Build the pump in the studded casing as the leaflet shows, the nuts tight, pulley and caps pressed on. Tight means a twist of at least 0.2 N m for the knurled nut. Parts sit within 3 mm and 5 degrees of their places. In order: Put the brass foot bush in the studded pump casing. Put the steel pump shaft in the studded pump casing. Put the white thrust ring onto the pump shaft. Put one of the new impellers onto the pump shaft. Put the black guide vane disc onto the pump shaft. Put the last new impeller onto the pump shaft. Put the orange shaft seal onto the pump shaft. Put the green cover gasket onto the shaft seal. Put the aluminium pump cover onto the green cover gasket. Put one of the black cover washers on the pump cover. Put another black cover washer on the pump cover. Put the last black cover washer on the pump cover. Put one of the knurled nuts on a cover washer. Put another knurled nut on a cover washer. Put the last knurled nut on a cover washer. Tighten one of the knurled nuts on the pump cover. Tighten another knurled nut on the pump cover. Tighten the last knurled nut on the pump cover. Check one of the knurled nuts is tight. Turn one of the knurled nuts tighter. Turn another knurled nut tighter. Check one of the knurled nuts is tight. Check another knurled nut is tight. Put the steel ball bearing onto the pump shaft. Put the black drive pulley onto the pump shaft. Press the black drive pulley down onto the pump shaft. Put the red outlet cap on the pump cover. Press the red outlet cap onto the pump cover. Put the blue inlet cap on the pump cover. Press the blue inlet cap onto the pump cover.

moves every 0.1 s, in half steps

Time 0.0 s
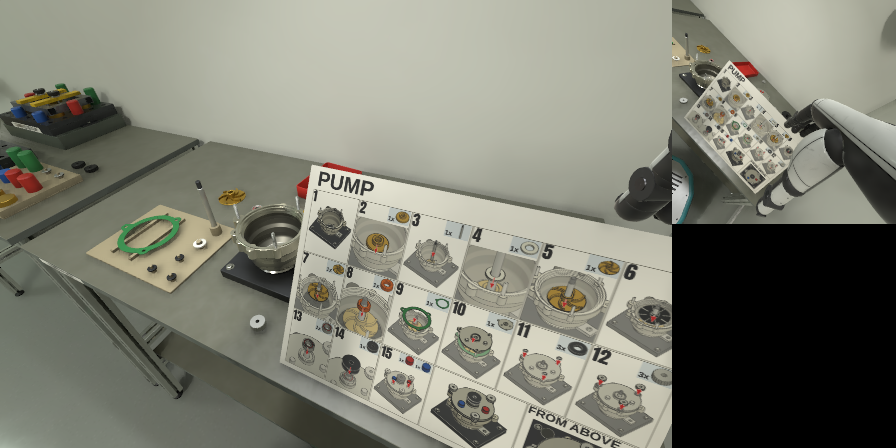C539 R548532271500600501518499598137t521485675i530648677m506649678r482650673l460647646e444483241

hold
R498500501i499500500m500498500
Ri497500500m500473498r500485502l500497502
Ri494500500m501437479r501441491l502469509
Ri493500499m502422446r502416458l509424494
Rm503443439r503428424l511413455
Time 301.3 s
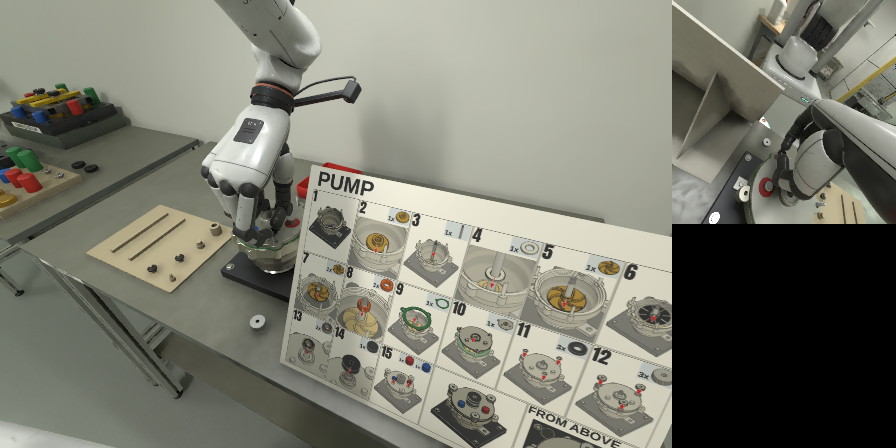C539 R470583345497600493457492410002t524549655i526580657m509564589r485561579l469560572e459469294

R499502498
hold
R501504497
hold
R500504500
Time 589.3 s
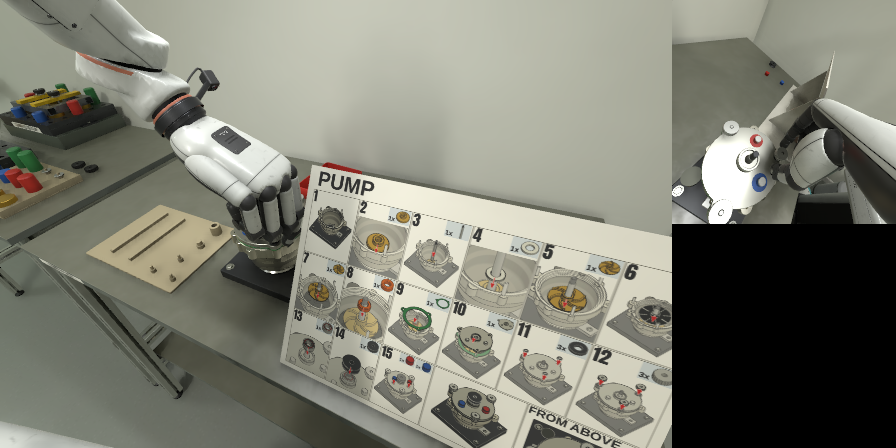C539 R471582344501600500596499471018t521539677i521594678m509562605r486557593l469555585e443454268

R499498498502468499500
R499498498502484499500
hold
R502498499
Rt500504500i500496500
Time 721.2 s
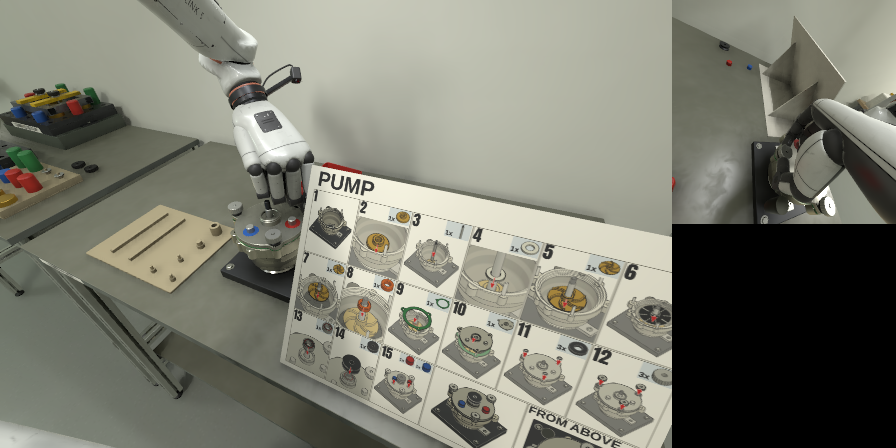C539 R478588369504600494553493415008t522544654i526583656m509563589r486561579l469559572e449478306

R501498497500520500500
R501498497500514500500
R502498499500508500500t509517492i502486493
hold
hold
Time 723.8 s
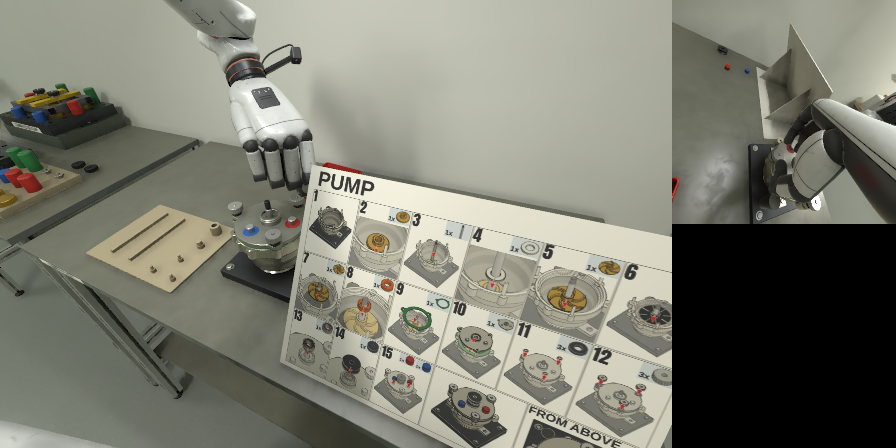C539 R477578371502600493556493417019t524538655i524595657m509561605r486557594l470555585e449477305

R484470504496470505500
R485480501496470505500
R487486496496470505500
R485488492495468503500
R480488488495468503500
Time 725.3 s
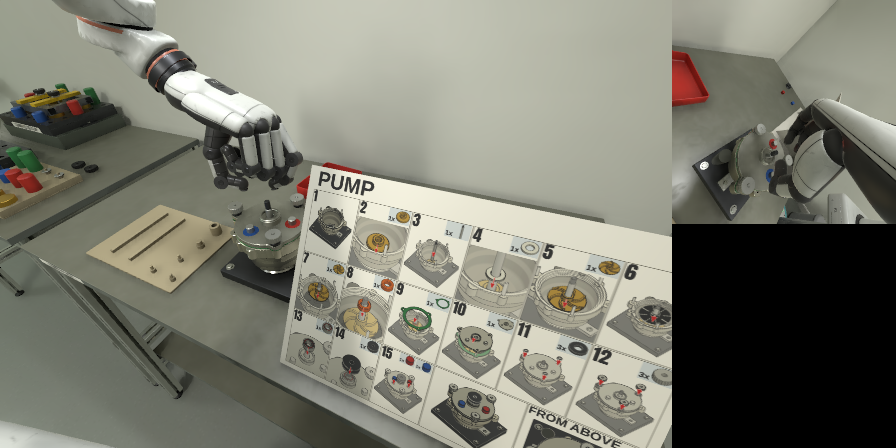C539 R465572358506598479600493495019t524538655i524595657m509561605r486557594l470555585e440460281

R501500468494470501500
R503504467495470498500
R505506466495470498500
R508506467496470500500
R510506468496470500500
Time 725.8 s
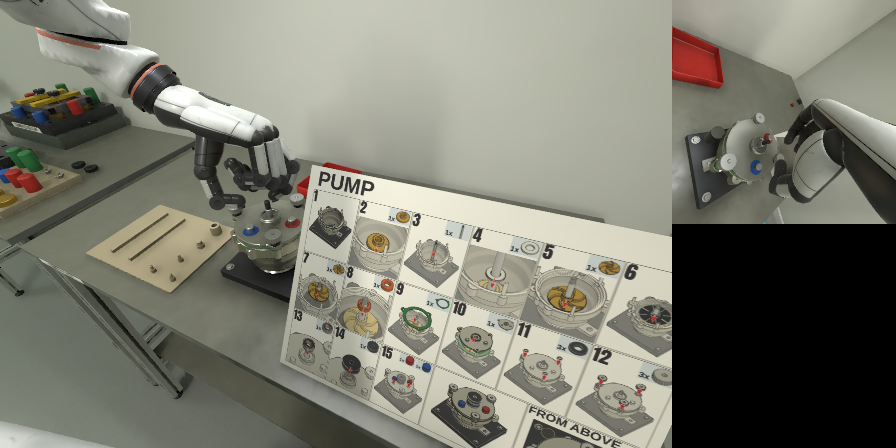C539 R467573350513596476597493525019t524538655i524595657m509561605r486557594l470555585e441455269

R511508469496470500500
R510512472496468500500
R515518477497470499500
R518524482499474498500
R516524487500480500500
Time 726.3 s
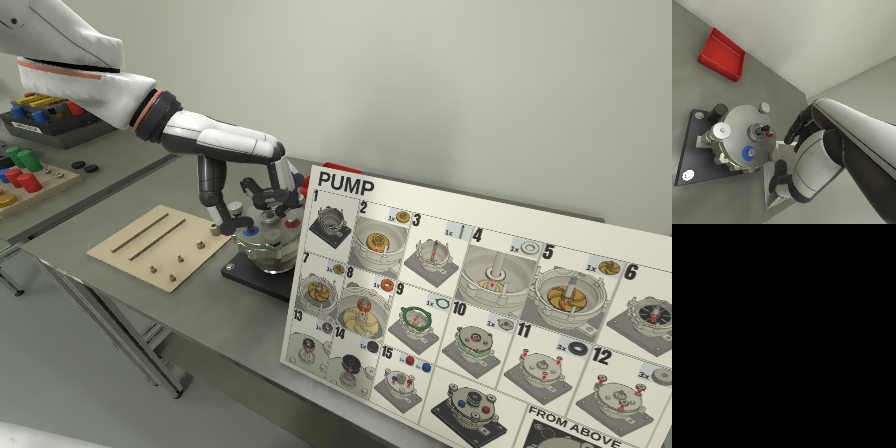C539 R471579344520595477586494551019t524538655i524595657m509561605r486557594l470555585e442452259

R511520490502486499500
R507510492502492499500
hold
R502500499
hold
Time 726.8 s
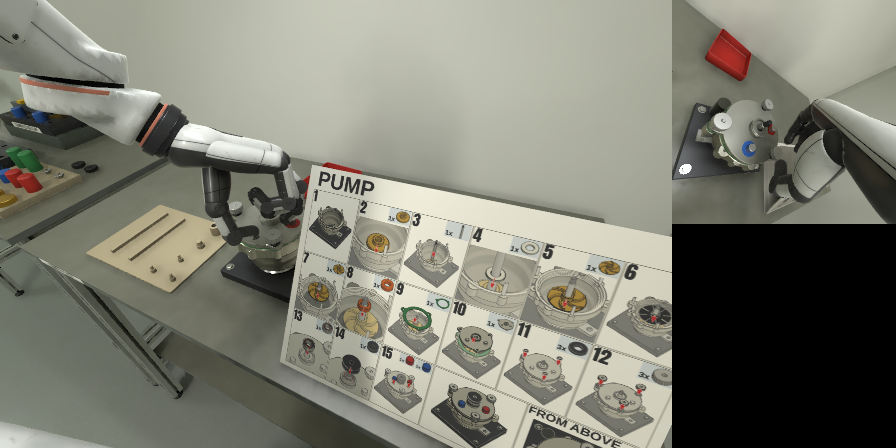C539 R472581343521595479583494556019t524538655i524595657m509561605r486557594l470555585e443452258

hold
hold
R502502499
R504504498
R504506498
R502510499
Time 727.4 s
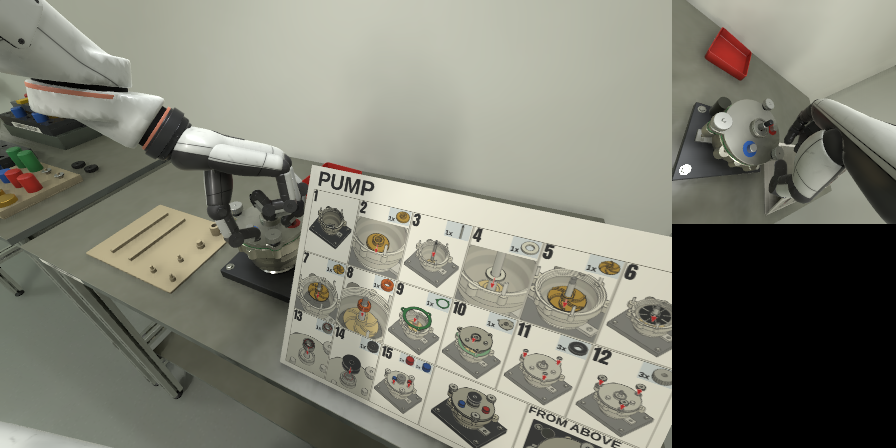C539 R473582343521595479583494555019t524538655i524595657m509561605r486557594l470555585e443452259

R502514499
R504514498
R504512498
R504510500
R504508500
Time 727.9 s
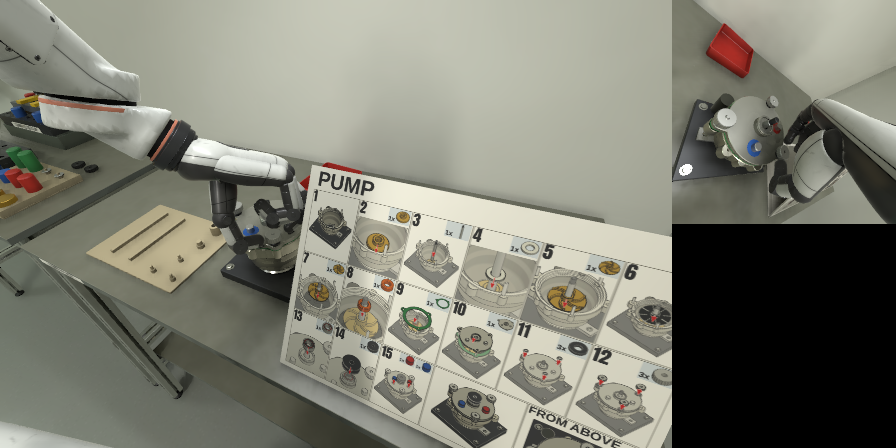C539 R473586343521595479583494555019t524538655i524595657m509561605r486557594l470555585e443453262

R502506499
hold
R501500497
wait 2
Rt500502500i500497500
Rt500505500i501495500
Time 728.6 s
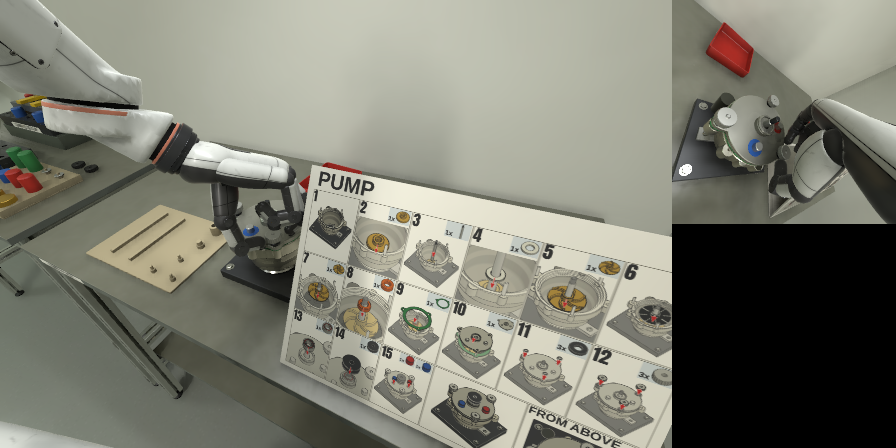C539 R473587343521595479583494555017t524539655i524594657m509561605r486557594l470555585e443453262

Ri501495500
Ri501495500
Rt500497500i500495500
Ri500495500
Ri500495500
Rt500503499i500497499l500500499
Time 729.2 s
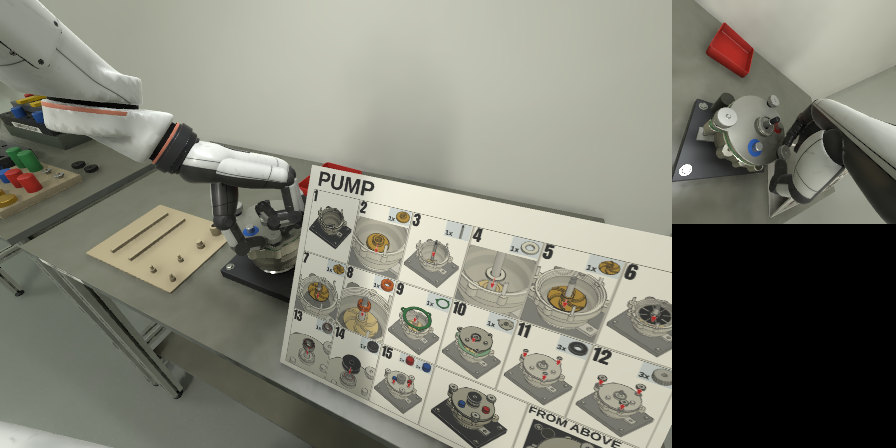C539 R474587343521595479583494555014t524539655i525586657m509562605r486557594l470555585e443453262

Rt501510497i501493496m500500497r500501497l501501497
Rt501515495i502488493m500499495r500500496l501501496
Rt502515495i503487493r500500496l501501496
Ri502487494m500500495r500500496l501501496
Rt501514495m500500495r500500496l501501496
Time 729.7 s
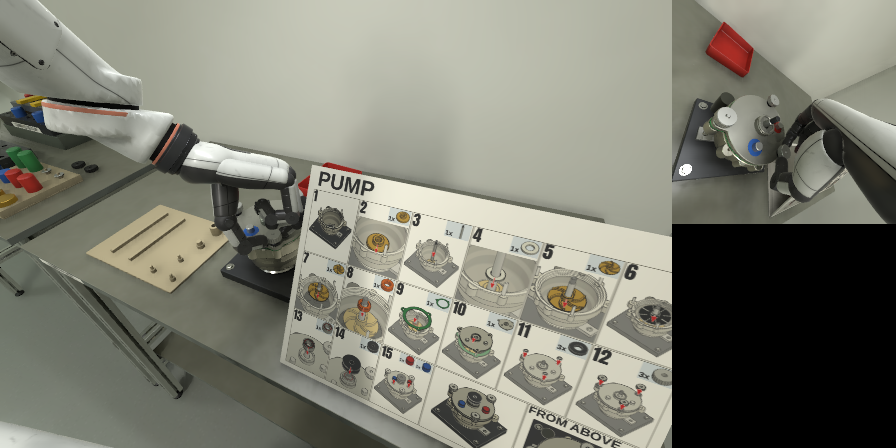C539 R474587343521595479583494555008t525543654i526585656m509561600r486557589l470556580e443453262

Ri502486493r500501496
Rt501512495i502487494m500500496r500501496l500500497
Rt501513495m500500496r500501496l500500497
Rt502514494i503486493m500500496r500501496l500500497
Rm500501496r500501496l500501497
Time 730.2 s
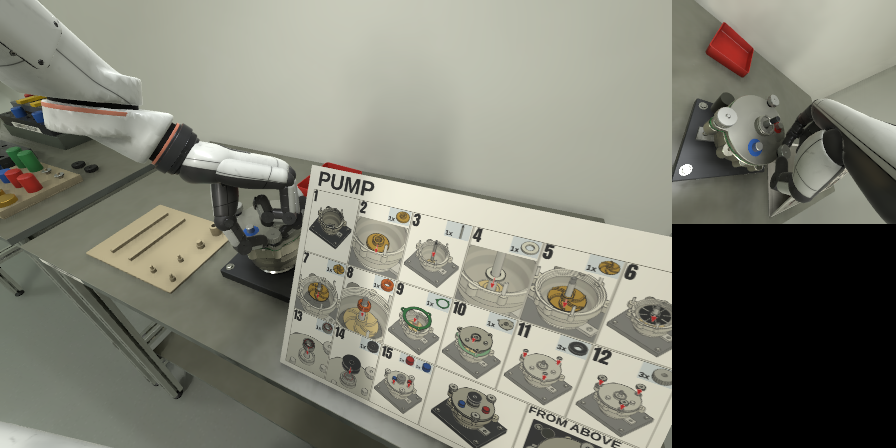C539 R473587343521595479583494555008t524544654i525585656m509561593r486558583l470557575e443453262

Rt501514495
R500498500501502502500m500502498r499502498l499501499
R500498500501510502500m500502499l499501499
R500500500500520500500
R500500500499528498500t502514494r500502499
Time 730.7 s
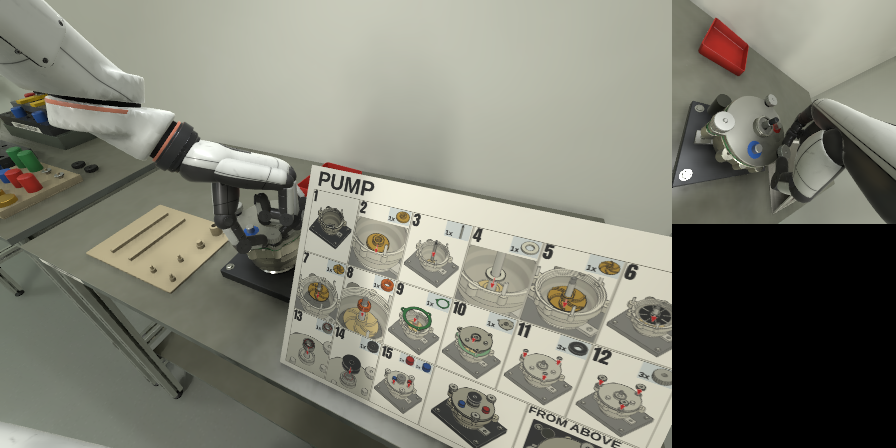C539 R473587343519596478587494548009t523544654i526585656m509564589r486560580l469559572e442453264

R500500500500532500500
R499500498500534500500
R501500497498530501500
R501500497498524501500
R499500498500514500500
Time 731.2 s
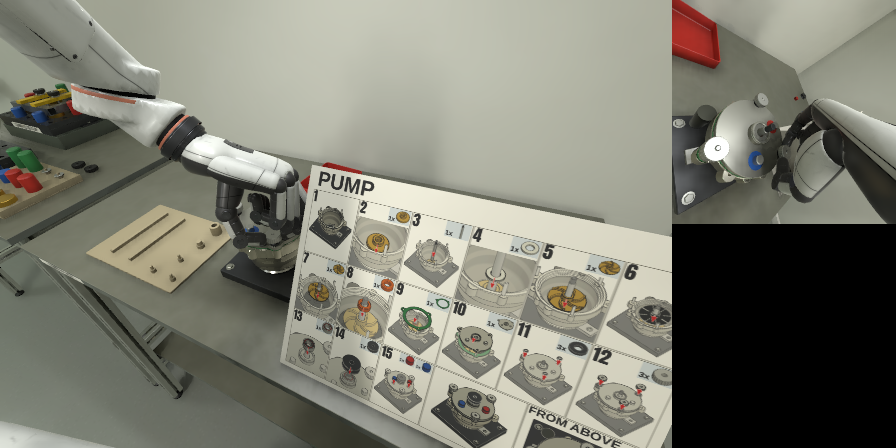C539 R473587343512596473597494522009t522544654i526584656m509564589r486561579l469559572e442456272

R499500498500506500500t504512495i501488495m500500499
Rt504510496i501490496
Rt504512495i501489495
Rt504513494i502487494
R501498497500504500500t504514494
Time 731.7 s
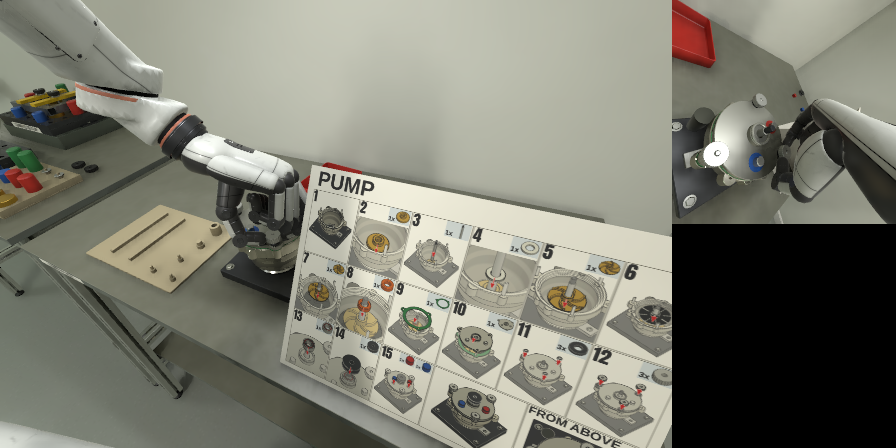C539 R473587343511596473598494520009t523544654i525585656m509564588r486561579l469559572e442456273

R501498497500510500500
R499500498499516498500
R500500500499524498500
R502500499500530500500
R501498497500530500500
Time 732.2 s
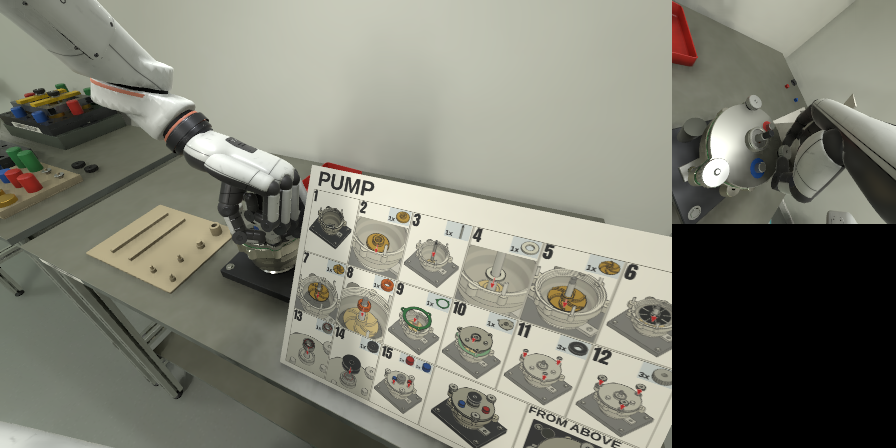C539 R472587342507596472600494502009t523544654i525585656m509564588r486561579l469559572e442458278

R501498497498526501500
R499500498498520501500
R499500498500514500500t504510496i502491496l501501500
Rt504508497i501492497
Rt504510496i501491496
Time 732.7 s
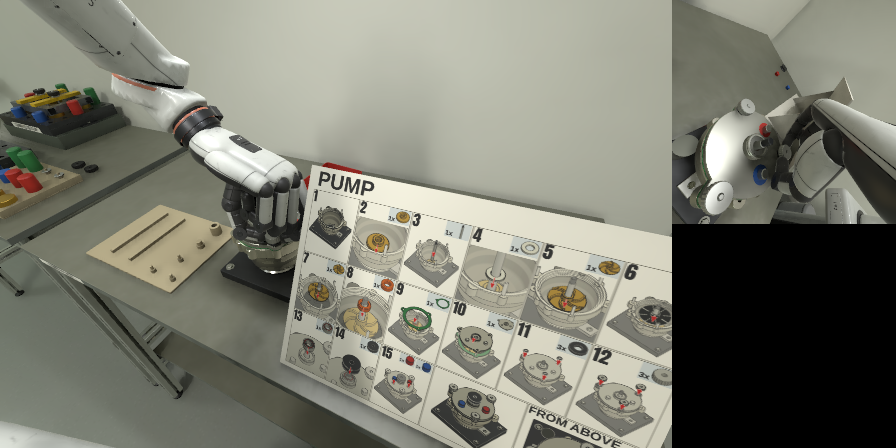C539 R472587342502596471599494486009t523544654i525585656m509564588r486562579l469560572e442460282

Rt504511496i502489496
Rt504513495i502488495
Rt502507498i501494498
Rt500499500i499500500
Ri500501500
Rt500498500i500501500
R501500497t500498500i500502500
Rt500497500i500502500
Rt500495500i499508499m500499506r500497504l501498504
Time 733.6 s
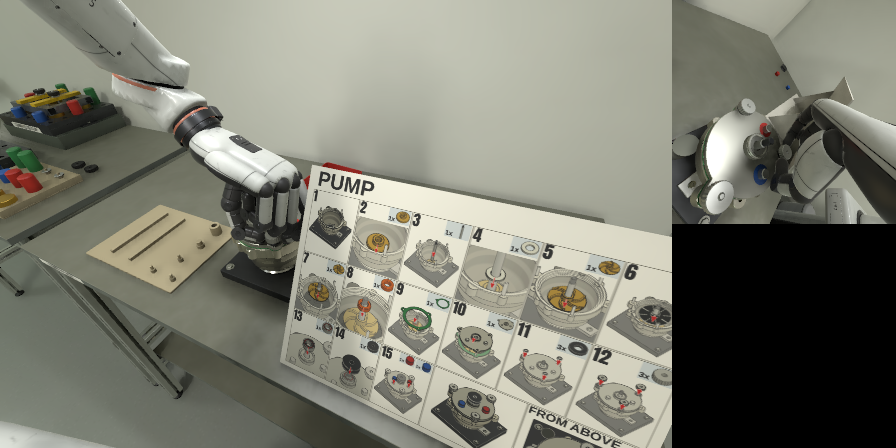C539 R472587342502596470599494486014t523541654i525588657m509564588r486562579l469560572e442460282

Rt501497500m500497510r500498504l500498504
Rt501499500i499505500m500498512r500497509l501497508
Rm500500509r500499506l500499505
Rm500501507r500499508l501499506
Ri500499500r500499506l501499505
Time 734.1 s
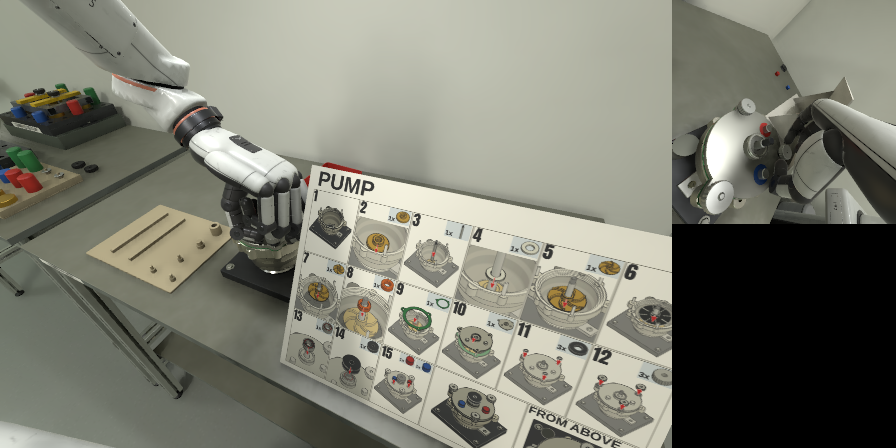C539 R472587342502595470599494486019t524538654i524595656m509562603r486558589l469557580e442460282

hold
hold
R499498498500492500500
R499500498500482500500
R499500498500472500500
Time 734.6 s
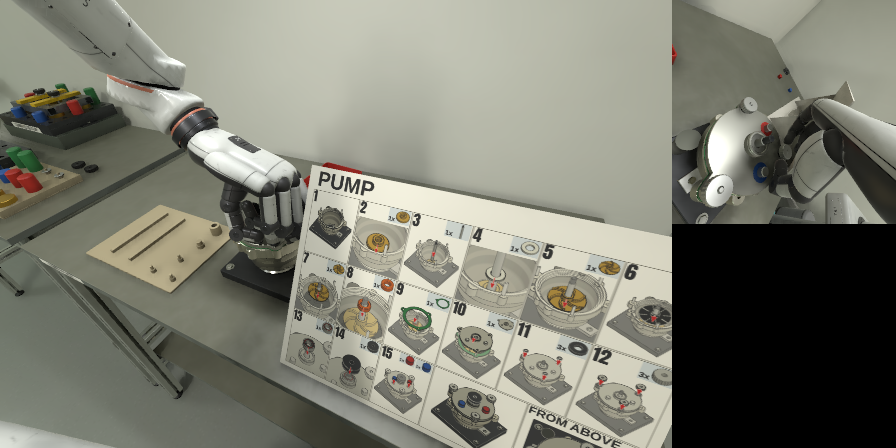C539 R472587342504595470600494493019t524539654i524594656m509562605r486557594l469556584e442460281

R501498497500466500500m499500501
R501498497501464502500t500500501
R501498497503462501500
R499498498502462499500
R499498498502462499500
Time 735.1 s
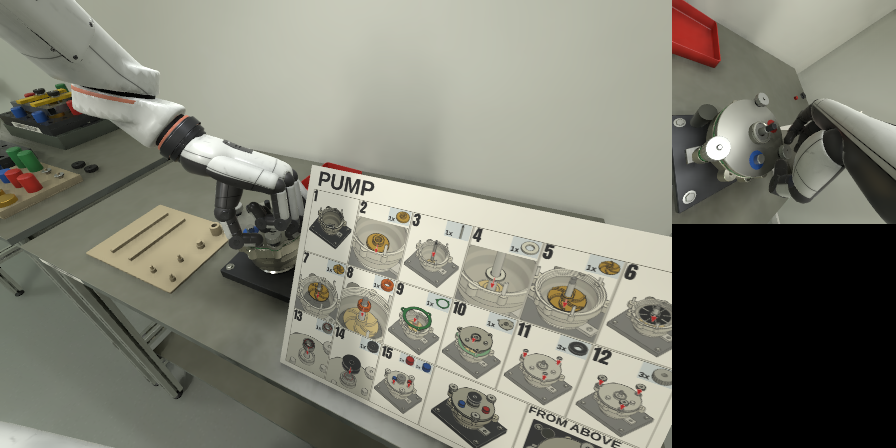C539 R472587343513595473596494527018t524539655i524595657m508562605r486557594l469556585e442456272

R502500499502462499500
R504500498500464500500
R501498497500472500500
R501498497503480501500
R502498499503490501500
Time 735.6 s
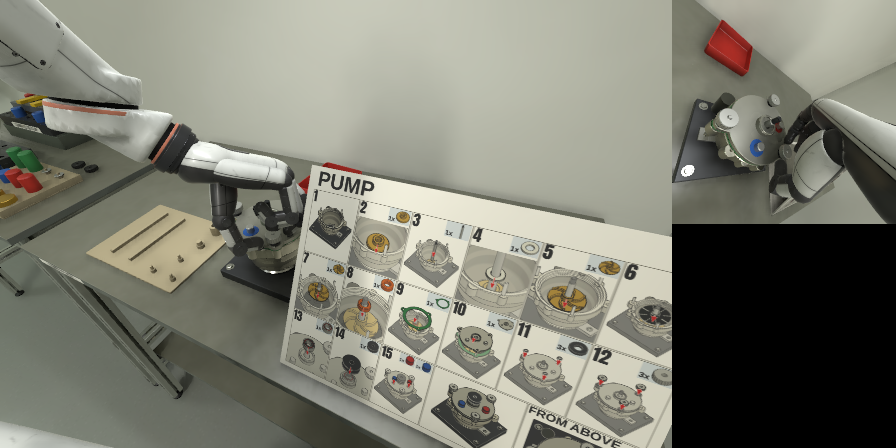C539 R473587343521595479584494555018t524539655i524594656m508562605r486557594l470556585e442453263

hold
R500500500500500500500
Rt500503500i500497500
Rt500505500i500495500
R501498497
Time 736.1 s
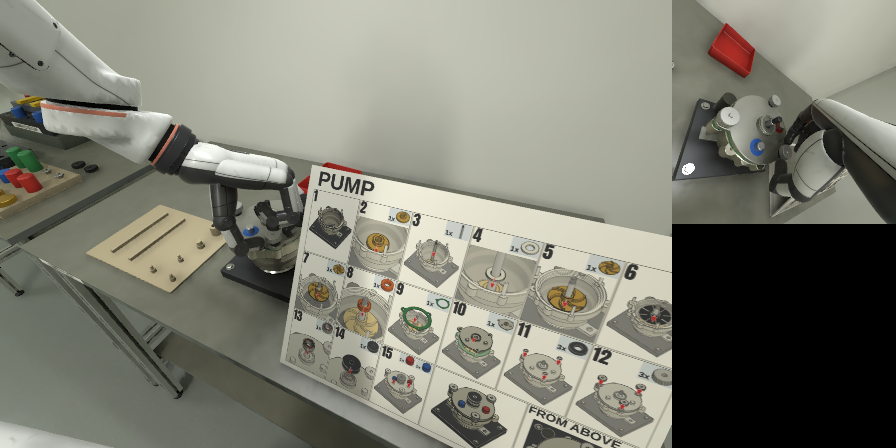C539 R473587343521596479583494556015t524541655i524593657m508562605r486557594l469556585e442453262

Ri500494500
Ri501494500
Rt500502500i500495500
Rt500500499i500497498
Rt501506497i502493496m500500496r500501497l501500497
Rt502513494i503486493r500500496
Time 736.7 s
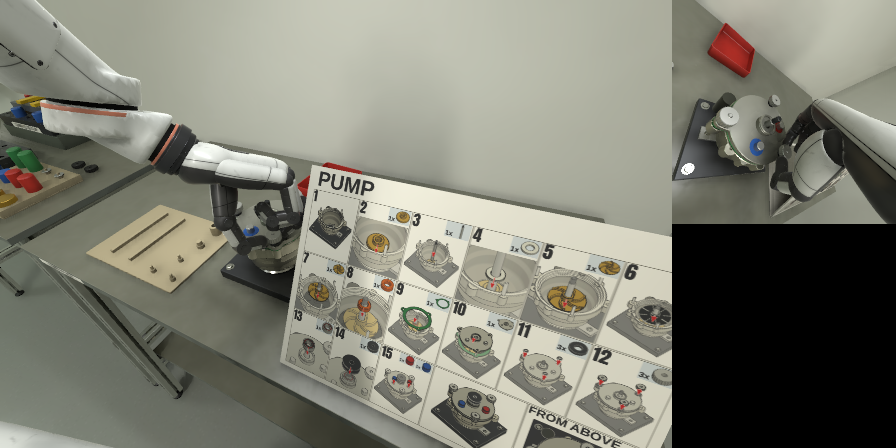C539 R473587343521596479583494556009t524544654i525586656m508562605r486557593l470556584e443453262

Rt502514494i503485493m501500495r500500496l501501496
Rt501513495m501500495r500500496l501501496
Rr500500496
Rm500500496r500500496l500500497
R500498500500508500500m500500496r500501496l500500497
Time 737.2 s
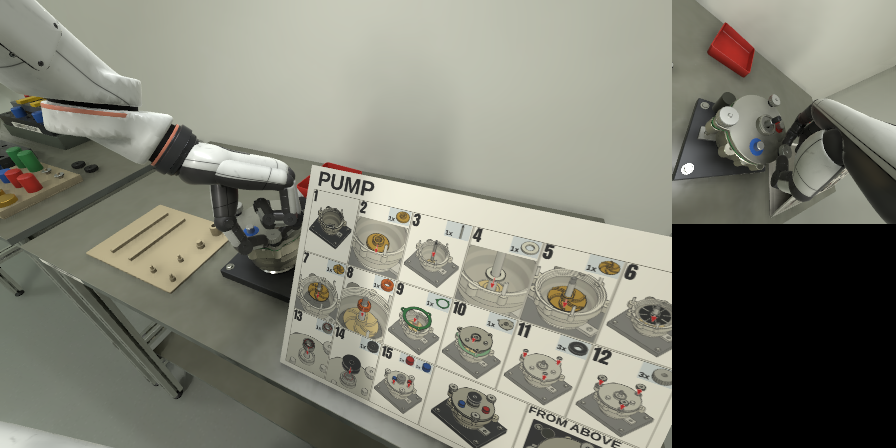C539 R473587343521596479583494556006t525546654i526585656m509562597r486557587l471557578e443453262

R500498500500518500500i502486493m500500496r500501496l500501497
R502498499500526500500m500500496r499501496l500501497
R501496497500534500500m500500496r499501496l500501497
R501498497500538500500
R501498497500538500500m500501497r500502498l500501498
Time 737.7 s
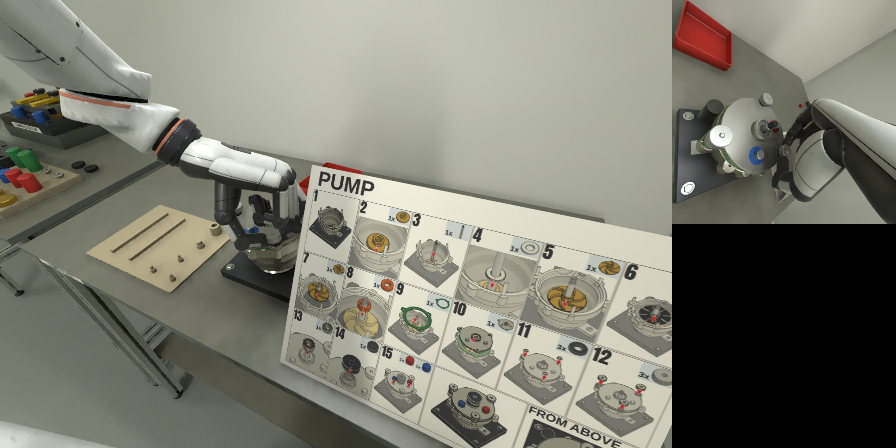C539 R473587343515596475595494532006t523546654i525584656m509562591r486559581l470558573e442455270

R501498497500538500500
R501498497500538500500
R501498497498538501500t504513494i502487494m500501499r499502499l500501500
R501498497498536501500
R501498497499530498500
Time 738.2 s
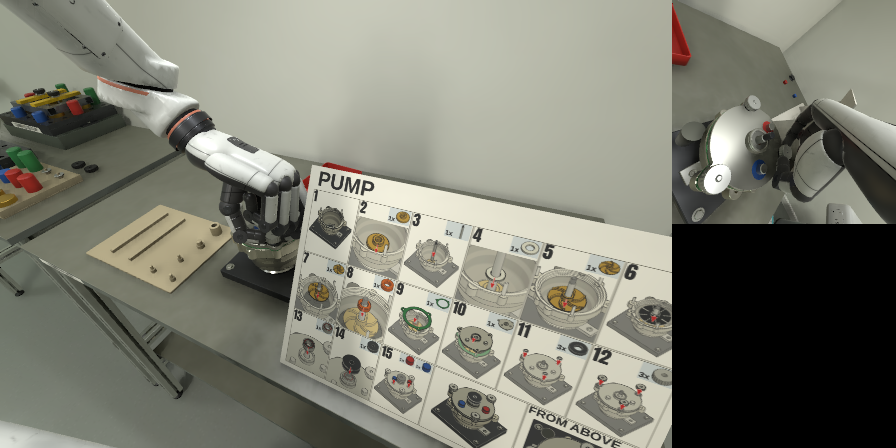C539 R472587343504596471600494496007t522546654i525584656m509564589r485561580l469560572e442459279

R501498497499522498500
R499498498500512500500
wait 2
Rt502507497i501493497
Rt500501500i500499500
Rt500499500i500501500
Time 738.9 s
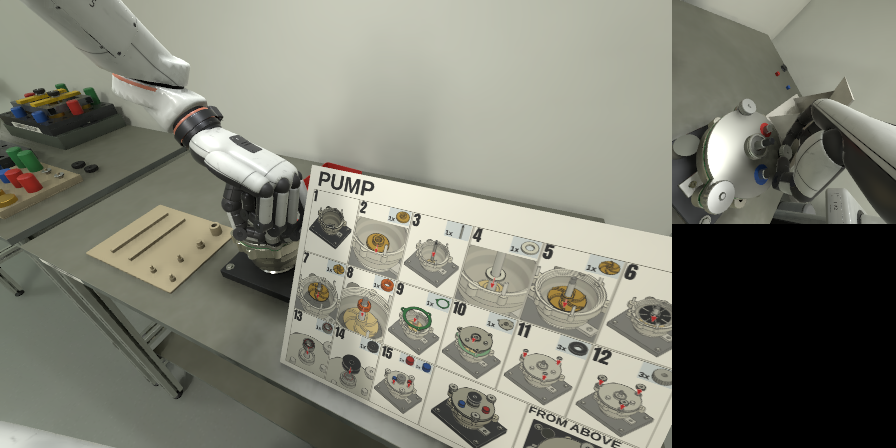C539 R472587343502596471599494486008t522545654i525585656m509564589r485561580l469560572e442460282

Rt501498500i500501500
Rt501498499i500502499
Rt501497500i500502500
Rt500494500i499508500m500498506r500497504l501497503
R501498497t501496500i499509500m500497510r501496505l500498504
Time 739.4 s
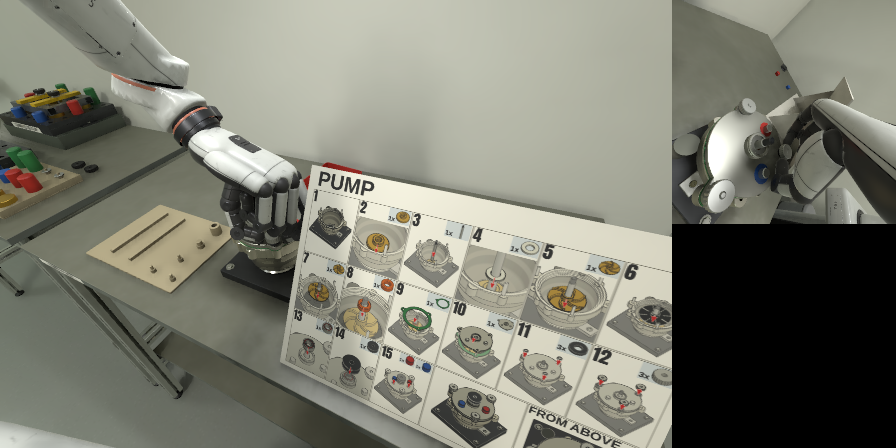C539 R471587342502596471599494486016t522540654i525591656m509562592r485559582l469558574e442460282

Rt501498500i499506500m500498512r500497510l501497508
Ri499501500m500500509l501499505
R501498497500496500500i500499501m499501507r500499505
R501498497500488500500r500500503l500500502
R501500497500478500500r500500503l500500502
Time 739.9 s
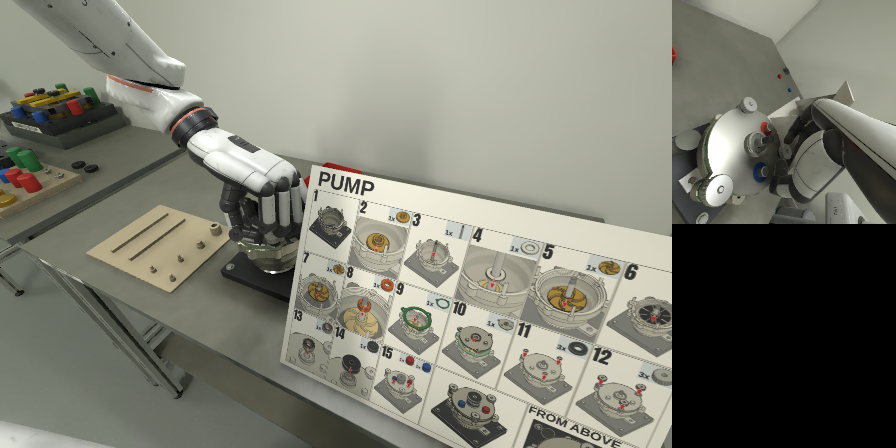C539 R472587342504595470599494492019t523539654i524595657m508562605r486557591l469556581e442460281

R499500498500468500500m500500501r500500503l500500502
R501498497500464500500l500500502
R503498496500462500500l501499503
R502498499503462501500
R500498500503462501500
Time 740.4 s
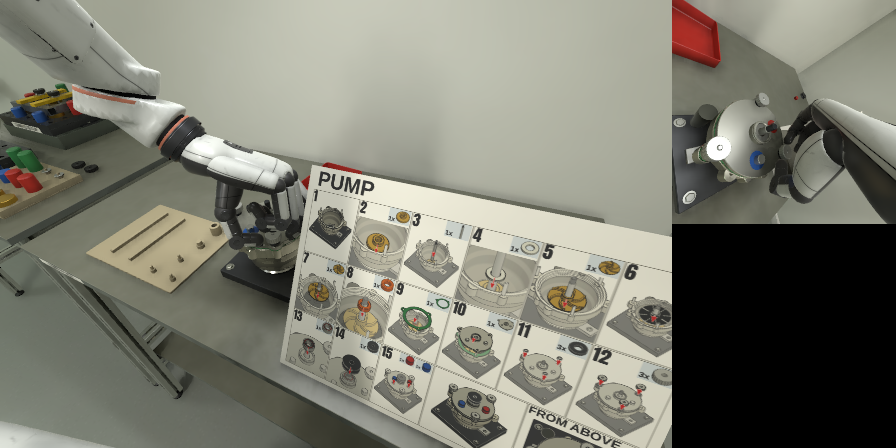C539 R472587343513595473596494527018t523539654i524595657m509562605r486557594l469555585e442456273

R499498498502464499500
R500500500500462500500
R502498499500466500500
R503498496503476501500
R501500497503486501500
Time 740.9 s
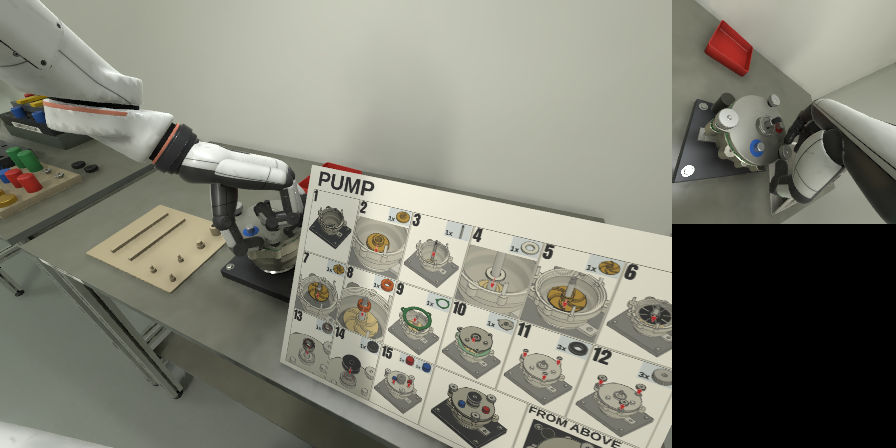C539 R473587343521596479584494555018t523539654i524595657m509562605r486557593l470555585e442453263

hold
hold
R502498499500500500500
Rt501504501i500495500
hold
Ri501494500
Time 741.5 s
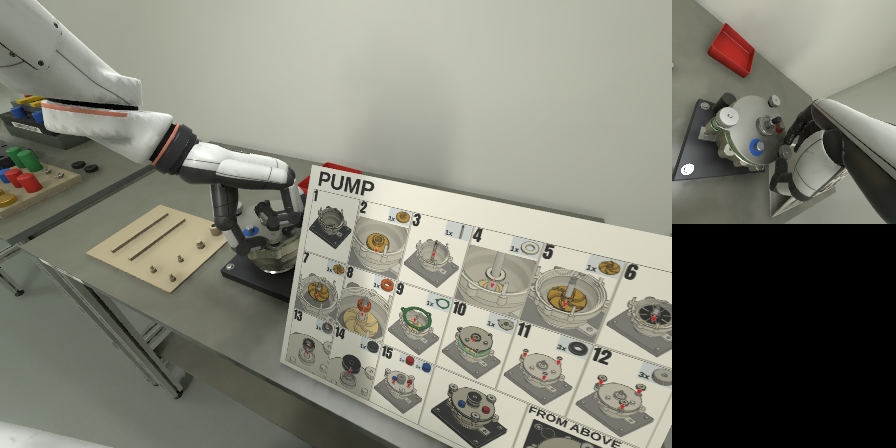C539 R473587343521596479583494556013t524542655i525591657m509561605r486557594l469555585e443453262

Rt501502500i501494500
Ri500494499
Rt500503499i500494499
Rt499504499i500494499
Rt499500499i500499499
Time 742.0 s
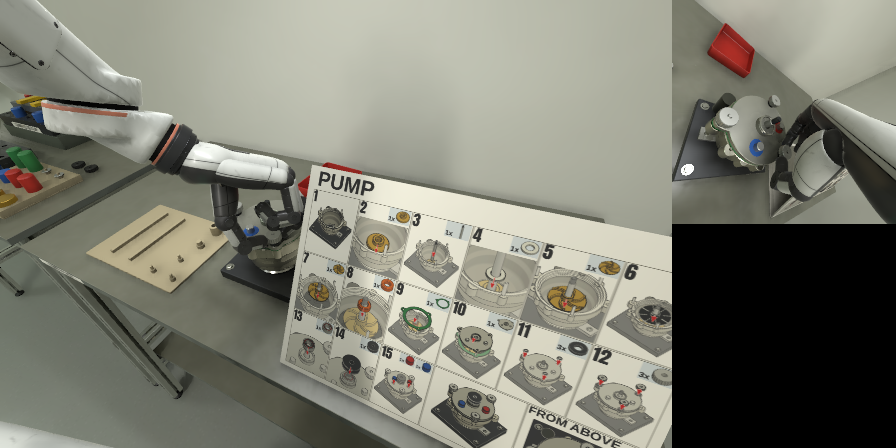C539 R473587343521596479583494556007t524545654i525584657m509562605r486557593l470555585e443453262

Rt500505498i501494497m500500498r500501498l501500498
Rt501510496i502489494m500500495r500500496l501500496
Rt502514495i503485493r500500496
Rm500500495r500500496l501501496
R499498498t502514495m500500496r500500496l501501496
Rm500500496r500501496
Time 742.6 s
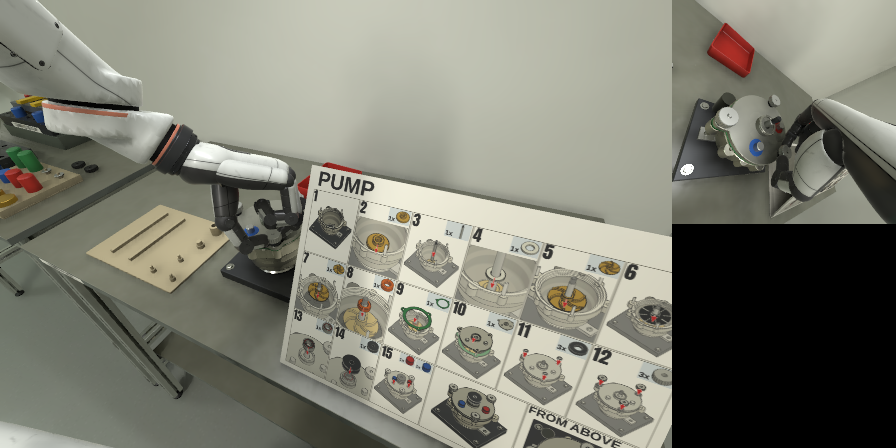C539 R473587343521596479583494556004t524547654i526582656m509562598r486557588l471556579e443453262

R499498498500504500500i502486493m500500496r500501496l500501497
R499498498500512500500m501500496r500501496l500501497
R499500498500522500500m501500496r500501496l500501497
R499500498500530500500m500500496r500501496l500501497
R499498498500538500500
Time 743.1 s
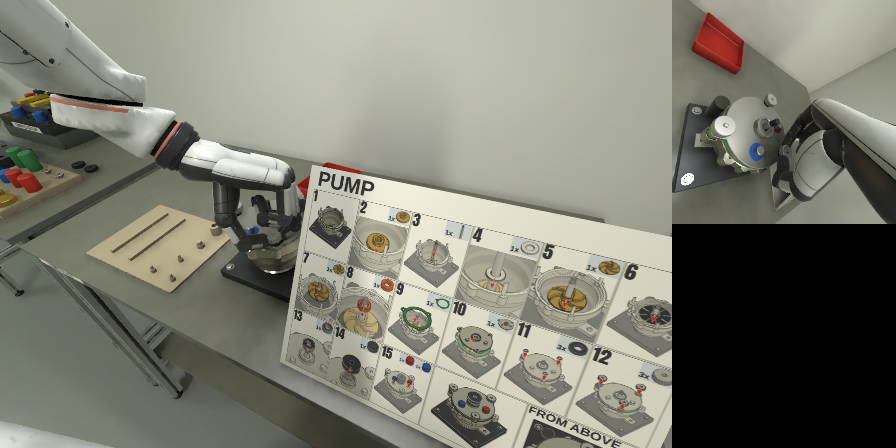C539 R473587343517596477590494543004t522547654i526582656m509562592r486558582l470558574e442454267

R501498497500540500500m500501497r499502498l499501498
R501500497500538500500
R501500497499538498500
R500500496497540499500t505514494m500501499r500502499l500501500
R500498496498540501500
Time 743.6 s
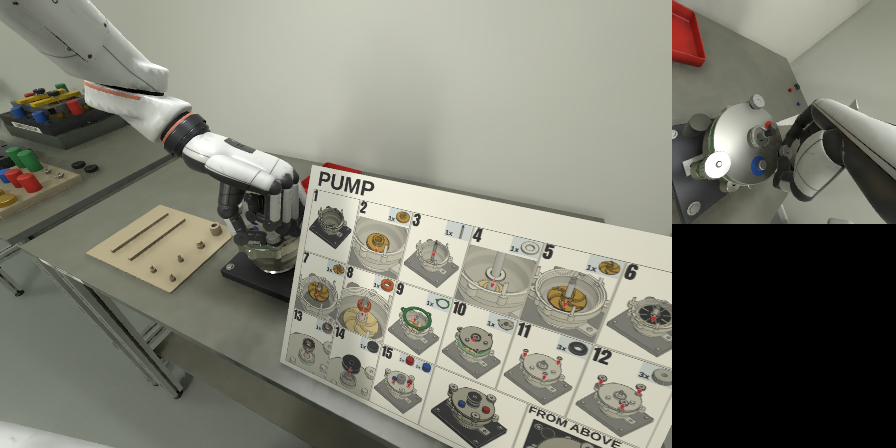C539 R472587343508596472600494507004t521547654i526582656m509563589r485560580l469559572e442458277

R500498496500534500500
R500500496500526500500
R500498496500518500500
hold
hold
